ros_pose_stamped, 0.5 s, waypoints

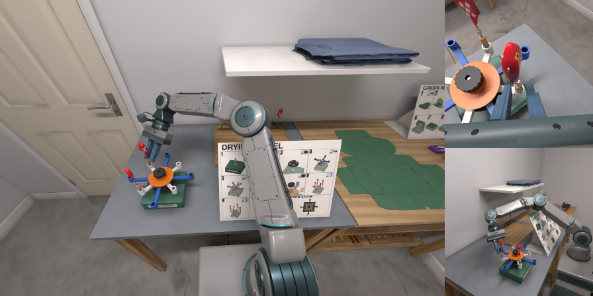R 451 412 150, -57 37 -73, 54 84 1, 21. Base. Camera 6 146 616, 72 -4 -69, -5 -100 0
pose: {position: {x: 0.4507, y: 0.4123, z: 0.1498}, orientation: {x: -0.259, y: -0.894, z: -0.105, w: 0.351}}
gripper: {position: 0.0206}
base: {forward: 0.0000, left: 0.0000, turn_left: 0.000}

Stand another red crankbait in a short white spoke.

pose: {position: {x: 0.4743, y: 0.4010, z: 0.1695}, orientation: {x: -0.333, y: -0.888, z: -0.073, w: 0.308}}
